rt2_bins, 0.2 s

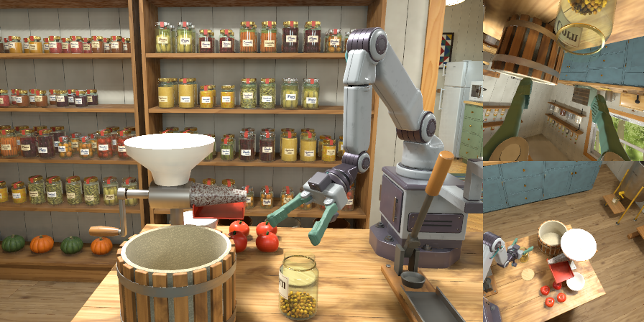R 360 320 188, 65 57 -50, -65 76 1, 100. Camera 419 1051 487, 6 -97 -22, -100 -6 0

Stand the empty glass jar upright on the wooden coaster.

0 122 124 110 127 127 130 0
